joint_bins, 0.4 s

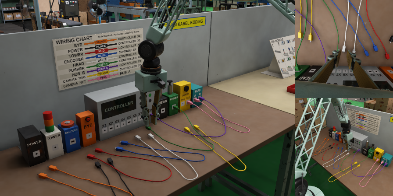R joints 70 47 105 -4 26 32, 292 -735 942, -1 -5 -100, 99 -13 -1, 27. Torso joints 230. Base. Camera 1041 233 1540, -56 -74 -37, -79 61 -2

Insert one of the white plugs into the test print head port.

127 133 133 127 119 131 39 128 128 128 128
